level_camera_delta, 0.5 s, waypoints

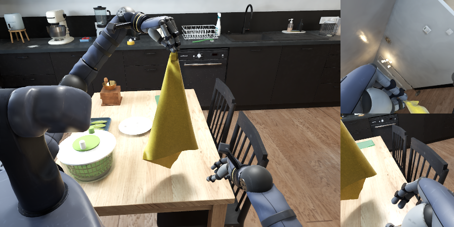R 134 545 561, -57 74 35, 52 0 85, 34, tips 15 22 124, 24 72 125, 6 71 125, -10 40 67, -21 39 60. L 9 173 727, 58 74 -33, -55 66 51, 0, tips 14 -41 125, 24 -49 125, 5 -47 126, -10 -43 56, -22 -41 51. Camera 1488, -1 49 87, 100 1 0

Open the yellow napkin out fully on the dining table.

R500500500500500500501t500500500m500499500r500500500l500500500 L500501500t503483494i497508497m500507496r500501500l501502502
